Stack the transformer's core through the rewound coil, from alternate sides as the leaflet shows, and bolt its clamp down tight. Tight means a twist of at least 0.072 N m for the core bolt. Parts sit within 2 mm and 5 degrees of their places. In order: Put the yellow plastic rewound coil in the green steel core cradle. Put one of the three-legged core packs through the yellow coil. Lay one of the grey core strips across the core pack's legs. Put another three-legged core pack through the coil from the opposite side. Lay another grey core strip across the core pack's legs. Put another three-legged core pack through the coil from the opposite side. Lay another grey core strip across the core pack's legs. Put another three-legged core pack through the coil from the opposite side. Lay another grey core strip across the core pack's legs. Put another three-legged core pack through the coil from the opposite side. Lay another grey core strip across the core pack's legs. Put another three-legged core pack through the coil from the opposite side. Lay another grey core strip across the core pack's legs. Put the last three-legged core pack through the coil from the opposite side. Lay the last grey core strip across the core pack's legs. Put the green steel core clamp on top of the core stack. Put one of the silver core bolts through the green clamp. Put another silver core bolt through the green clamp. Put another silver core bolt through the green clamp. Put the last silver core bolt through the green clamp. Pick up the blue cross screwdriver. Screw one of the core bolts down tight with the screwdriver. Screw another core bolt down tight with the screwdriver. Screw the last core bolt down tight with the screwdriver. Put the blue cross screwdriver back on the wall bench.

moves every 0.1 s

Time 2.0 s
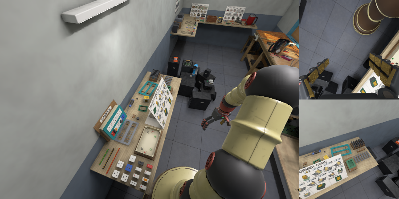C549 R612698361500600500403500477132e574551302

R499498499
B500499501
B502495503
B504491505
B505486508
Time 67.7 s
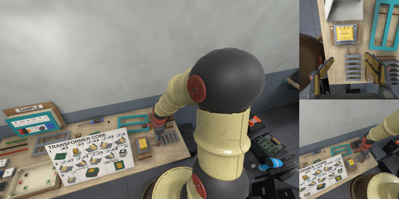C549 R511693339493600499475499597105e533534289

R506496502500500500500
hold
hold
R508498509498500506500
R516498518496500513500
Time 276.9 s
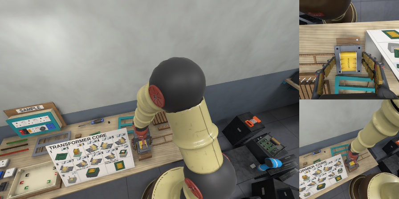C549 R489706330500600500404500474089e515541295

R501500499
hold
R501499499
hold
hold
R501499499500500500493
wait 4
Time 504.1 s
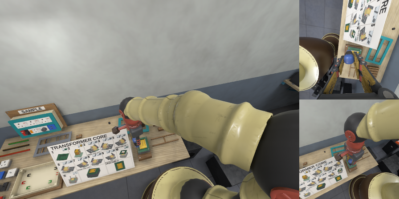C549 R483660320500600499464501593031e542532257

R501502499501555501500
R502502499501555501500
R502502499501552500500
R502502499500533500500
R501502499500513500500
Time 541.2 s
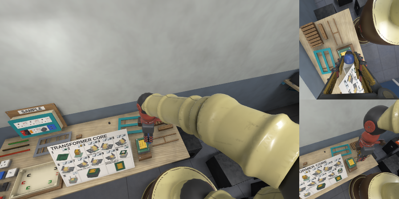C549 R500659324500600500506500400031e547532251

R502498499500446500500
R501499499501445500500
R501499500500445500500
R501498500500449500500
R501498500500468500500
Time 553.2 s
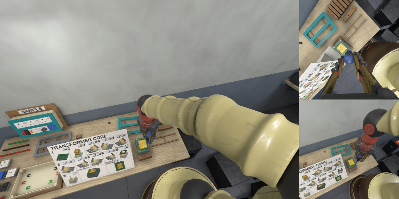C549 R499660324501600501586500450031e547532251

hold
hold
R501503499500503500500
R501503499500521501500
R501503499500541501500
R501503499500553501500
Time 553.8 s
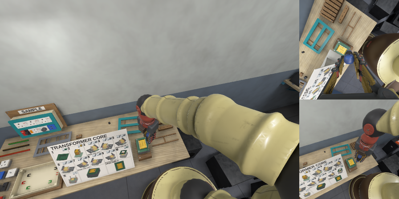C549 R499660324501600500569500427031e546532252

R501503499500555501500
R501503499500555501500
R501503499500555501500
R501503498501555501500
R501503498501555501500
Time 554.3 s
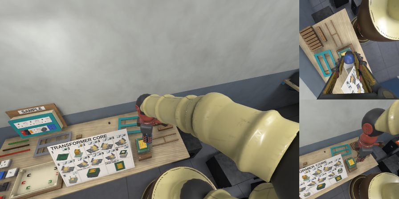C549 R499660324501600500478500402031e546532253

R501503499501555501500
R501503499500556501500
R501503499500556501500
R501503499501555501500
R502503498501555501500
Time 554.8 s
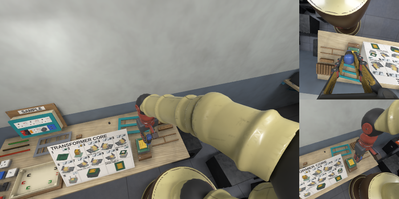C549 R498660324501600499407501465031e546532253

R502503498501555501500
R502503499501555501500
R502502499500555501500
R501502499500555501500
R501503499501555501500
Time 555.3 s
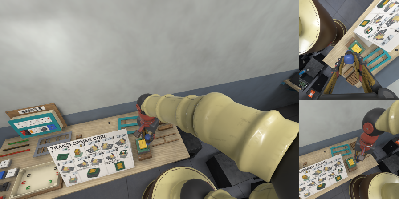C549 R499660324501600499418501558031e546532253

R501503498501555501500
R502503499501556501500
R501503499501556501500
R501503499501555500500
R501503499501555500500
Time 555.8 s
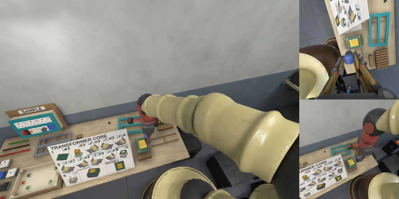C549 R499660324500600499503501600031e546532252

R501503499501552500500
R502503499501533501500
R502503498501513501500
hold
hold
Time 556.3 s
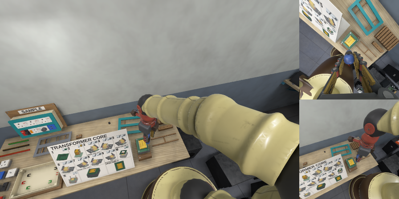C549 R499660324499600500550500587031e546532252

R501499499
R502495499500500500500
R503494500
R504494500500497500500
R503496500500478500500
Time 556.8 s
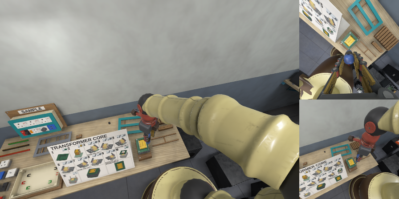C549 R499659324500600500549500587031e547532250

R501497500500458500500
R501498500500448500500
R501498500500446500500
R501498499500446500500
R501499499500446500500
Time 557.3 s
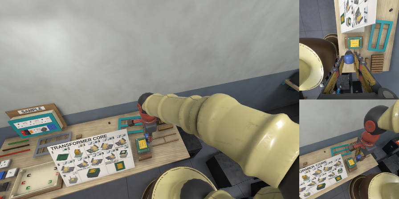C549 R499659324500600500465500594031e547532251

R501499499500446500500
R501499499500445501500
R501498499500445501500
R501498499500446500500
R501498500500446500500
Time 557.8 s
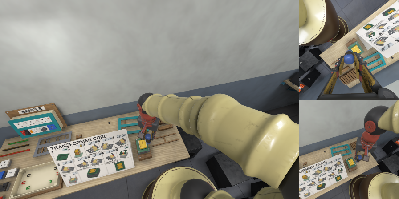C549 R499659324500600500403500523031e547532251

R501498500500445500500
R502498500500445500500
R502498499500446500500
R502499499500446500500
R501499499500445500500
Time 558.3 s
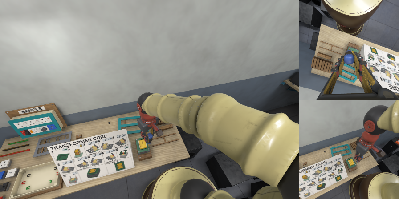C549 R500659324500600499427500432031e547532251

R501498499500445500500
R501498499500446500500
R501498499500446500500
R501498499500445501500
R501498500500445501500
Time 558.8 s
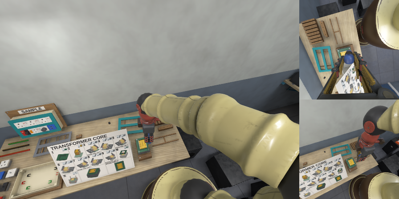C549 R499659324501600500516500401031e547532251

R502498500500446500500
R501498499501446500500
R501498499500449500500
R501499499500467500500
R501499499500487500500
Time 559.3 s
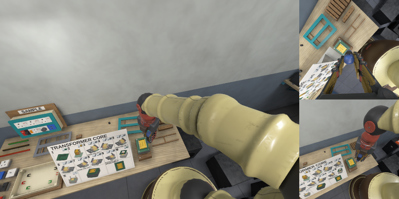C549 R499659324501600500585500448031e547532251

hold
hold
hold
R502499499
R502501499
R502504499
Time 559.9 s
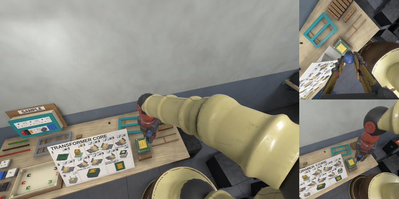C549 R500659324501600500586500450031e547532251

R501504499
R501503499
R501502499
hold
hold
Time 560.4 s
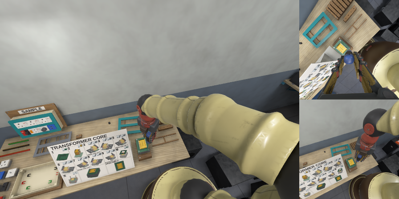C549 R499660324501600500586500450031e546532252

hold
R500502498500503501500
R500502497500521501500
R500502497500542501500
R501502498500553501500
R501502499500555501500
